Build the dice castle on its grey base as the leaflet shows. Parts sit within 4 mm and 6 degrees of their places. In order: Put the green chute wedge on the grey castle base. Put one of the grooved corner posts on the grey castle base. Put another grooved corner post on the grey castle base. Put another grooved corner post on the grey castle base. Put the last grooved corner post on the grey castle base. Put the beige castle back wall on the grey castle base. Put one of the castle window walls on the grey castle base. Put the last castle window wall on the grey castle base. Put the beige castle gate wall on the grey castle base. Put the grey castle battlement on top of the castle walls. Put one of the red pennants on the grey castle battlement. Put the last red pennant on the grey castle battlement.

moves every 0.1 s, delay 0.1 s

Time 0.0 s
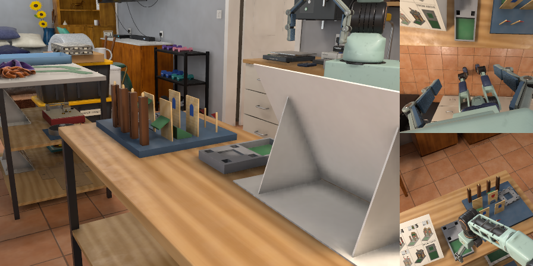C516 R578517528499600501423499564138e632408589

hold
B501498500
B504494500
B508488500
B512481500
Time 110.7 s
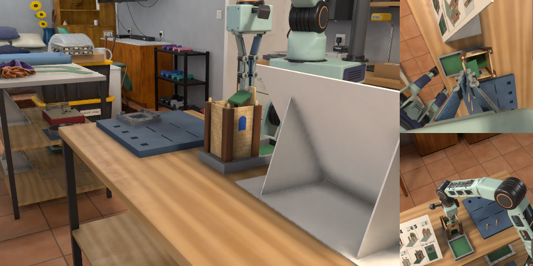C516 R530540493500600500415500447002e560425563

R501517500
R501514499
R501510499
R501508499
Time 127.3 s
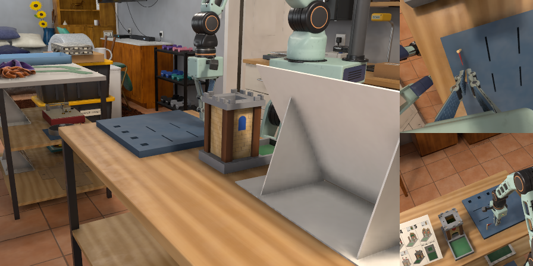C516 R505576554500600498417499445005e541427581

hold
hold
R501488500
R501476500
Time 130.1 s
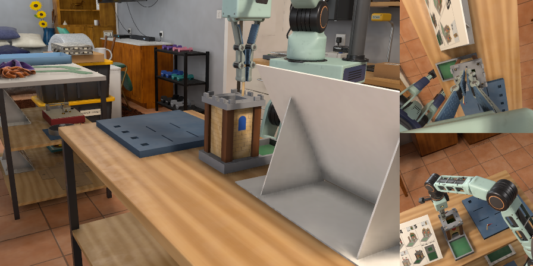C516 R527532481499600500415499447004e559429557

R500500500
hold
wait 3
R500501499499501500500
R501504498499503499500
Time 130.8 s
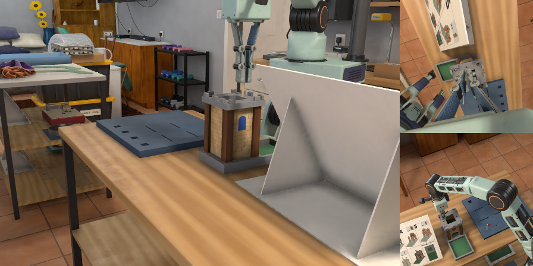C516 R526532481499600499415499447004e559429557

R501505498498504499500
R500505499499502499500
R500504501
R500505500
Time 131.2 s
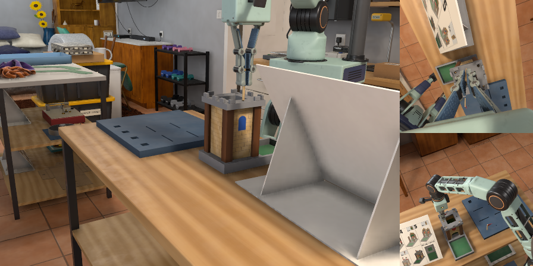C516 R527534480500600497413499450004e558430557

R500505500
R500504499
R500504499
R500504499
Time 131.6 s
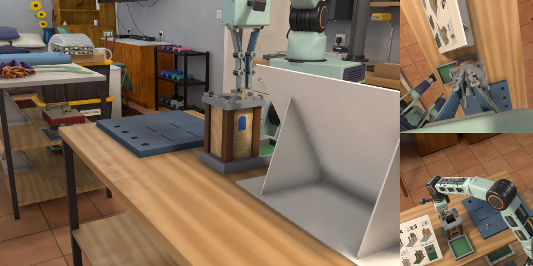C516 R527536480500600498413499450004e558430556

R500503499
hold
hold
R501501500500500500514
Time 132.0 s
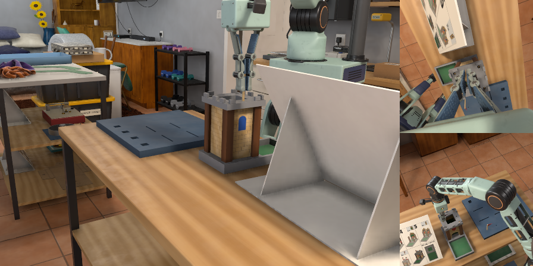C516 R527537480500600498413499450004e557431556

R501501500500500500512
R500501500
hold
hold
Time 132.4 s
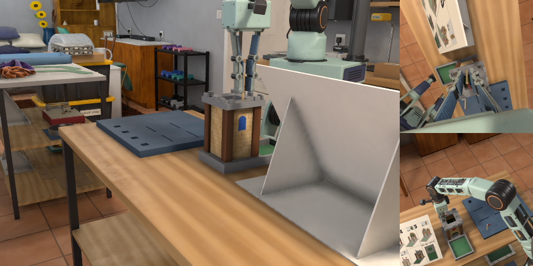C516 R527537480500600498413499450018e558431555

hold
R499490500
R499478500500500500504
R498465502
R497461508
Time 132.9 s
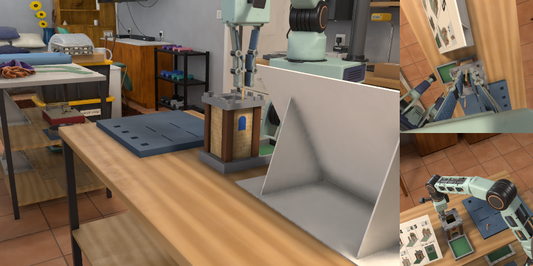C516 R527533480500600498413499450019e558430557

R494474524500499500500
R492494540
R491511547
R491521547500499500500
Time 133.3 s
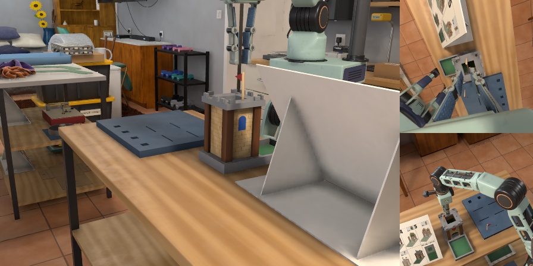C516 R524522489500600497414498449022e561423566

R491526546
R491526545501499500500
R491526545501498500500
R492527545
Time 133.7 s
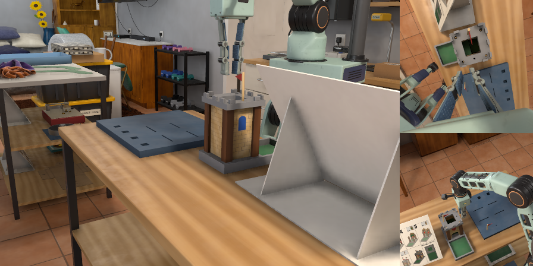C516 R520532509500600497415498448022e561418575

R493529544
R493529542500499500500
R493530538
R493529534501499500500
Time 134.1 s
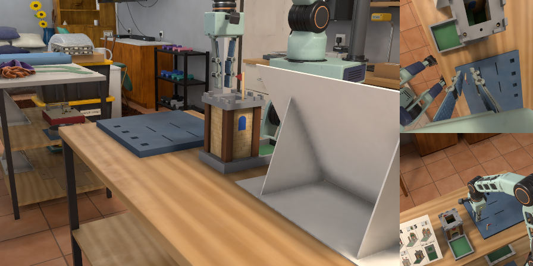C516 R516545528500600497416498446022e560417581

R495528526
R496527518
R498523510500500500500
R499517505
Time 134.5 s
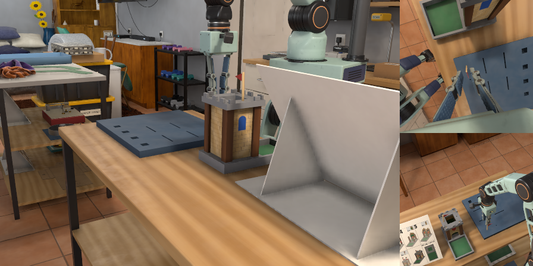C516 R514556539500600498416499445022e554419582

R500509502
hold
hold
hold
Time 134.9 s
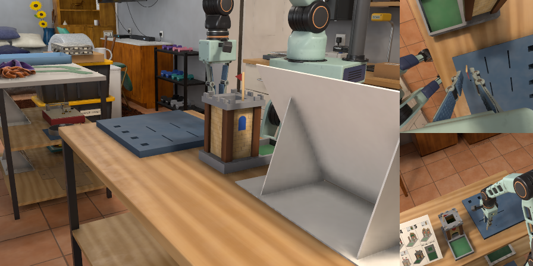C516 R513562541500600497416499446022e551421580

hold
R501508500500499500500
R501516500
R500523500
R500526499
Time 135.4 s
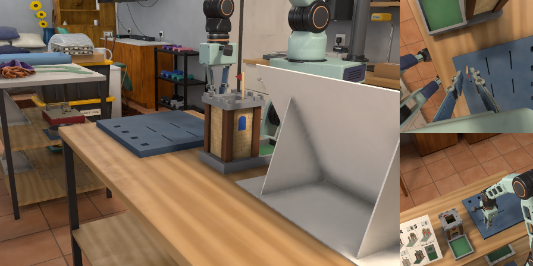C516 R514564541500600497417499445022e550422579

R500523499
R500516499
R500508499
hold
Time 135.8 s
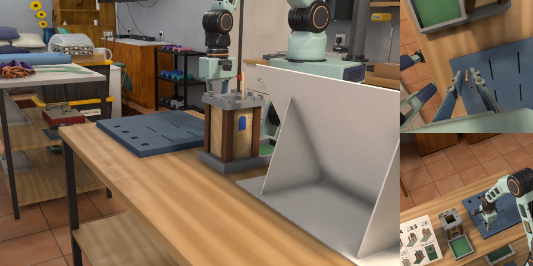C516 R514575541501600498417499445022e544427575

hold
R500499501500500500478
hold
R500500500
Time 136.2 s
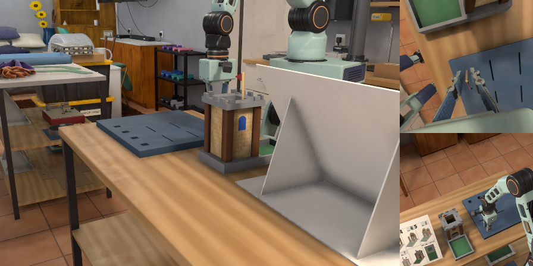C516 R514575541500600497417499445020e544428574

hold
hold
hold
hold
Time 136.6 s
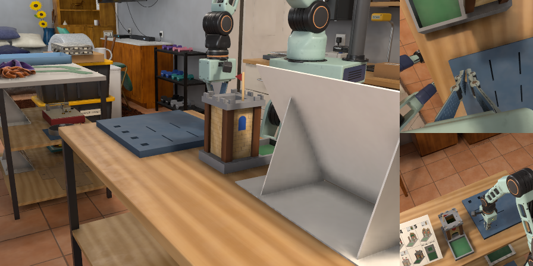C516 R514575541500600497417499445004e544428574

hold
R500490500
R500479499
R500467495
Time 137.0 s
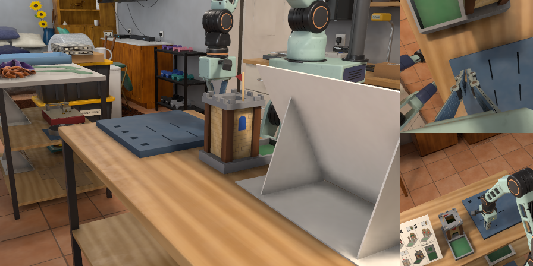C516 R514574541500600498417499445004e545427575

R500460488
R501458479
R501460471501501500500
R501462464
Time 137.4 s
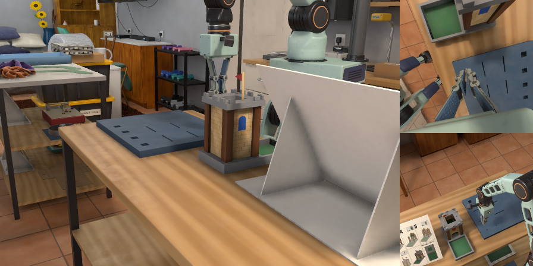C516 R514558536500600497417498445004e553420580

R501464460
R502467459501501500500
R502468458
R503471459
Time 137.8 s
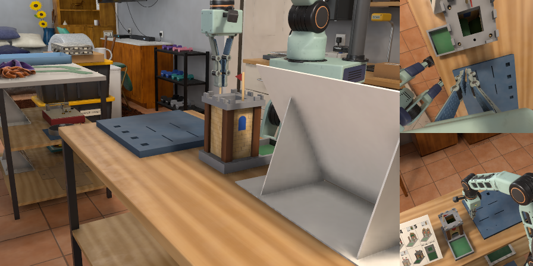C516 R515542520500600499416499446004e558419577

R503475461500500501500
R502482465500501501500
R501489469
R500500479
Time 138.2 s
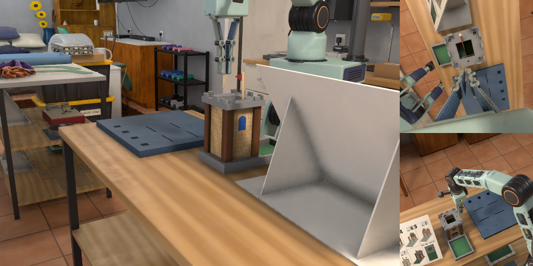C516 R516530501499600500415499447004e558422570

R501509490
R500508497
R500503500
hold
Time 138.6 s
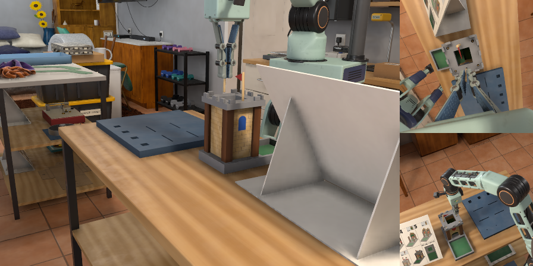C516 R516532497499600500415499447004e557424566

hold
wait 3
R500501500500501500500
R499503499499503499500
R499505499499503499500
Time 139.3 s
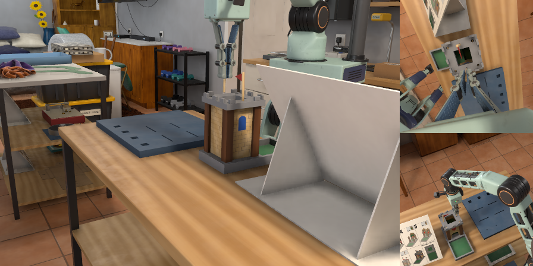C516 R516533497499600499415499448004e557424566

R499504499
R500504500500501500500
R501505500
R500505500
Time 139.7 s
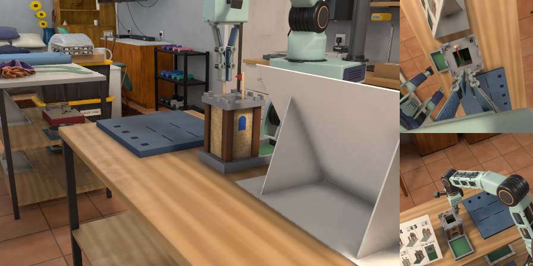C516 R516534497500600499413499450004e556425566

R500505500
R500504500
R500503500
R500502500
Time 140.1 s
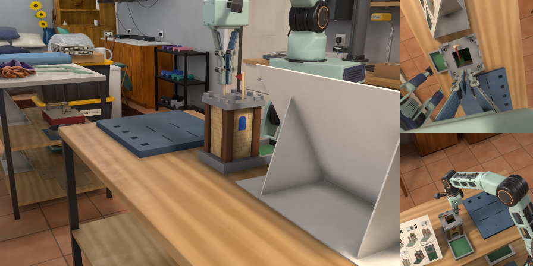C516 R516536497500600499413499450004e556425565

hold
hold
R500501500500500500514
R500501500500500500512
hold
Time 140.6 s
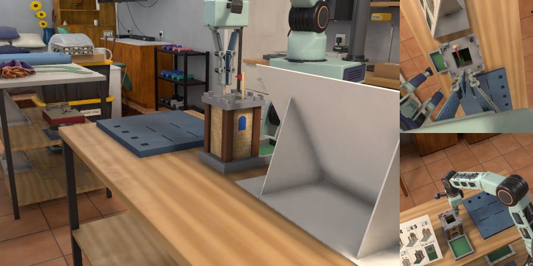C516 R516537497500600499413499450006e556425565

hold
hold
hold
R501490500
R501479500500500500540
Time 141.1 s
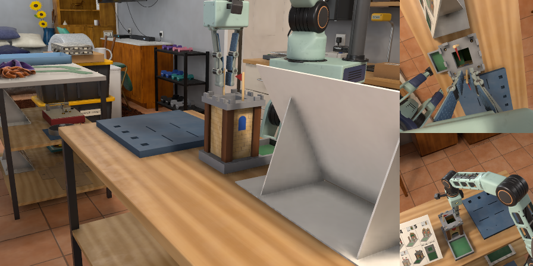C516 R516537497500600499413499450018e556425565

R500467502500500500540
R501461505500500500540
R510465515500500500540
R520472526501500500540
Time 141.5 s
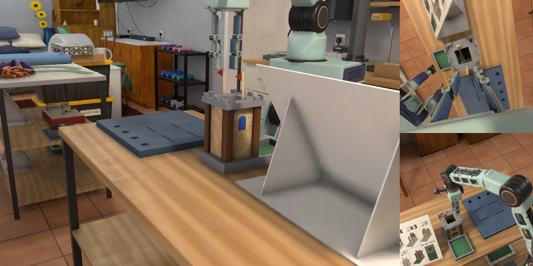C516 R517524498499600498413499450043e559422569

R525482534501500500540
R526489537501500500540
R526494536501500500540
R524495533501500500538
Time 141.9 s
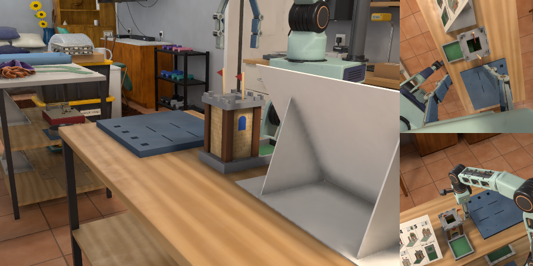C516 R526516511499600499413498450100e570413582

R519497525
R514498518
R507499510
hold
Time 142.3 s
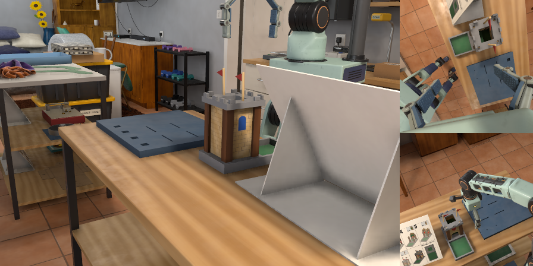C516 R534514523498600499413498450138e579409592

hold
hold
hold
hold
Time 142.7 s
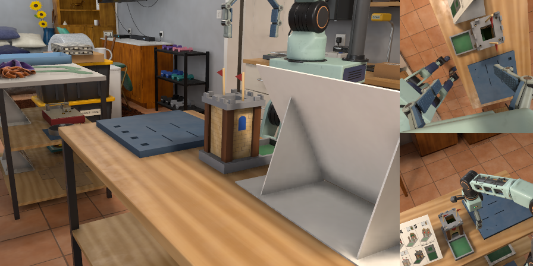C516 R535514524499600499413498450138e580409592

hold
hold
hold
hold
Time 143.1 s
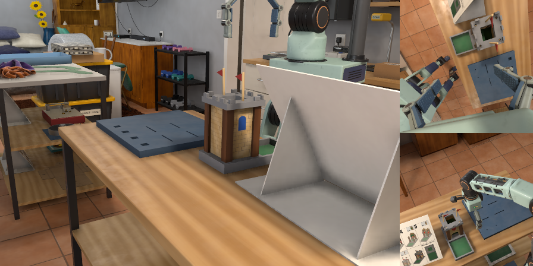C516 R535514524499600500413499450138e580409592

hold
hold
hold
hold
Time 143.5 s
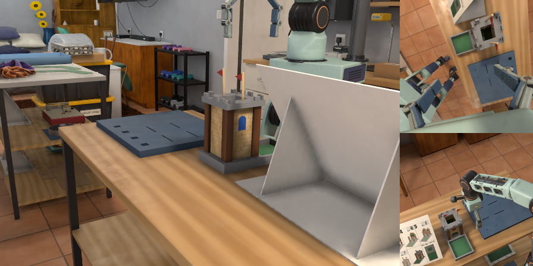C516 R535514524499600500413499450138e580409592

done
